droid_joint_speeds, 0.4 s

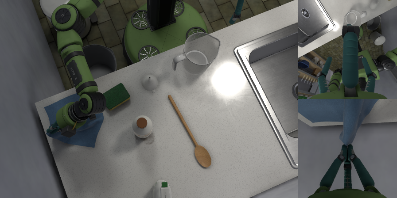R joints 67 69 -62 72 31 -94 60, 471 -680 1006, -3 -76 -65, 87 30 -38, 3. L joints 143 -12 -106 37 143 -115 54, 409 -61 1323, 0 0 -100, 0 -100 0, 102. Torso joints 729. Camera 711 -426 2055, -20 8 -98, 39 92 0

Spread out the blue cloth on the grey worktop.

[-0.16, -0.07, 0.12, -0.33, 0.15, -0.25, 0.45, 0.98, 0.00, 0.01, 0.00, 0.01, 0.00, 0.00, 0.00, 0.00, 0.000]
